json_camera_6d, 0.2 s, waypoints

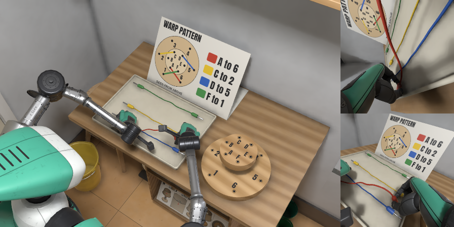R 30 101 1526, -30 44 84, 38 -76 53, 2, tips 15 35 124, 16 60 125, 7 45 63, -10 43 56, -22 42 51. L -205 58 1629, -57 29 77, -34 77 -54, 3, tips 15 -33 124, 16 -58 126, 7 -44 64, -10 -41 57, -22 -41 52. Base. Camera 1356, -5 -59 -80
{"right": {"position": [0.030, 0.101, 1.526], "rotation": [-0.874, -0.481, -0.062, 0.378, -0.756, 0.534], "gripper": 0.002, "thumb": [0.015, 0.035, 0.124], "index": [0.016, 0.060, 0.125], "middle": [0.007, 0.045, 0.063], "ring": [-0.010, 0.043, 0.056], "little": [-0.022, 0.042, 0.051]}, "left": {"position": [-0.205, 0.058, 1.629], "rotation": [0.748, 0.571, 0.339, -0.340, 0.768, -0.543], "gripper": 0.003, "thumb": [0.015, -0.033, 0.124], "index": [0.016, -0.058, 0.126], "middle": [0.007, -0.044, 0.064], "ring": [-0.010, -0.041, 0.057], "little": [-0.022, -0.041, 0.052]}, "base": [0.000, 0.000, 0.000]}

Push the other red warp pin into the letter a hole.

{"right": {"position": [0.030, 0.101, 1.527], "rotation": [-0.874, -0.481, -0.062, 0.378, -0.756, 0.534], "gripper": 0.000, "thumb": [0.016, 0.047, 0.120], "index": [0.018, 0.047, 0.121], "middle": [0.007, 0.045, 0.063], "ring": [-0.010, 0.043, 0.056], "little": [-0.021, 0.042, 0.050]}, "left": {"position": [-0.205, 0.056, 1.627], "rotation": [0.748, 0.571, 0.339, -0.340, 0.768, -0.543], "gripper": 0.000, "thumb": [0.016, -0.043, 0.121], "index": [0.017, -0.049, 0.123], "middle": [0.007, -0.045, 0.063], "ring": [-0.010, -0.043, 0.056], "little": [-0.022, -0.042, 0.051]}, "base": [0.000, 0.000, 0.000]}
